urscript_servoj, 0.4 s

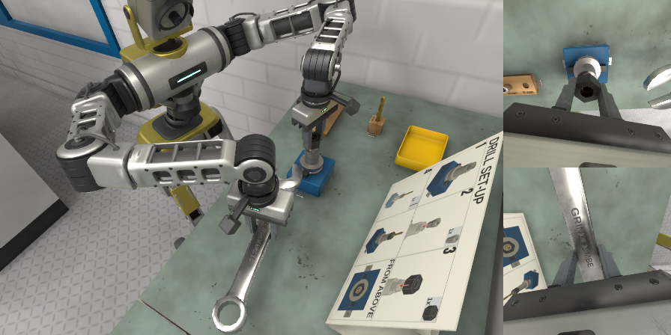R joints 105 24 -99 70 -76 93 -71, 537 -135 150, 0 -1 -100, -90 -45 0, 37. L joints 110 36 -98 100 106 -91 64, 436 130 153, 0 0 -100, 1 -100 0, 36. Torso joints 355. Base. Camera 807 -340 713, -55 39 -74, 66 74 -9
servoj([1.8396, 0.4210, -1.7200, 1.2296, -1.3344, 1.6203, -1.2365]) # right
rq_move(168) # right
servoj([1.9161, 0.6217, -1.7123, 1.7462, 1.8554, -1.5836, 1.1163]) # left
rq_move(172) # left
set_torso([0.355])
set_base([0.000, 0.000, 0.0000])

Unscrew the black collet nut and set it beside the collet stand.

servoj([1.8446, 0.4209, -1.7170, 1.2287, -1.3311, 1.6255, -1.2363]) # right
rq_move(191) # right
servoj([1.9877, 0.6146, -1.7977, 1.7462, 1.9069, -1.5342, 2.0004]) # left
rq_move(195) # left
set_base([0.000, 0.000, -0.0002])
